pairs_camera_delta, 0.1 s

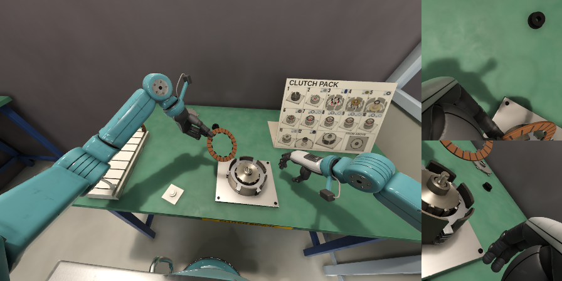R 283 115 544, -5 59 80, -43 -74 52, 40, tips 15 19 124, 23 74 125, 7 74 125. L -7 -17 525, 87 49 12, 36 -43 -83, 0, tips 15 -37 125, 17 -50 125, 6 -45 63. Base. Camera 546, 0 -68 -74

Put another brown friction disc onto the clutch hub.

R: position x=+0 y=+0 z=+0 grip=-1 thumb thumb_x=+0 thumb_y=+0 thumb_z=+0 index index_x=+0 index_y=+0 index_z=+0 middle middle_x=+0 middle_y=+0 middle_z=+0 | L: position x=+40 y=+24 z=-20 rotation rx=-6.6 ry=-0.4 rz=-7.8 thumb thumb_x=+4 thumb_y=-16 thumb_z=-5 index index_x=+1 index_y=+8 index_z=-3 middle middle_x=+0 middle_y=+0 middle_z=+0 | base forward=+0 left=+0 turn_left=+0.0
